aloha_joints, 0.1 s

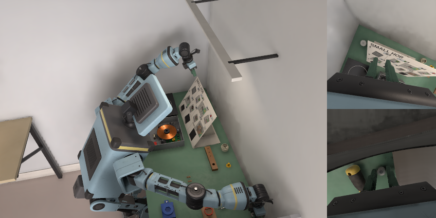R joints 127 52 -101 39 97 -86 -2, 601 -599 23, 0 -1 -100, -20 -98 1, 27. L joints 152 25 -84 49 91 -105 25, 663 270 353, 29 -1 -96, 0 -100 1, 22. Torso joints 307. Base. Camera 18 -1092 1454, 21 70 -68, 93 -35 -8
[2.650, 0.443, -1.460, 0.857, 1.590, -1.828, 0.432, 0.20, 2.213, 0.904, -1.769, 0.676, 1.701, -1.500, -0.038, 0.25, 0.307, 0.000, 0.000, 0.000]

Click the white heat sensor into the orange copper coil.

[2.650, 0.443, -1.460, 0.858, 1.590, -1.828, 0.433, 0.20, 2.213, 0.904, -1.769, 0.677, 1.700, -1.500, -0.038, 0.00, 0.307, 0.000, 0.000, 0.000]
